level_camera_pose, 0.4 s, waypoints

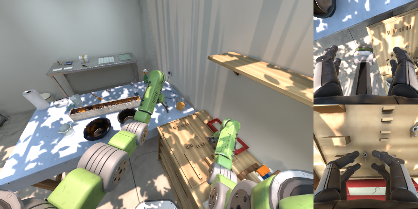R 445 779 371, 0 100 0, -39 0 92, 29, tips 18 -22 146, 18 22 146, -18 22 146, -18 -22 147. L 2 540 519, 0 100 0, 100 0 6, 126, tips 18 74 147, 18 -74 147, -18 -74 147, -18 74 147. Base. Camera 833, 0 69 73, 100 0 0
R611695343500600500461500592029t500500500i500500500m500500500r500500500 L500635380500600500600500506126t500500500i500500500m500500500r500500500 B500500500

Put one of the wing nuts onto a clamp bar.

R612698342499600500459500591018t500505500i500495500m500496500r500505500 L501635380500600500600500506126
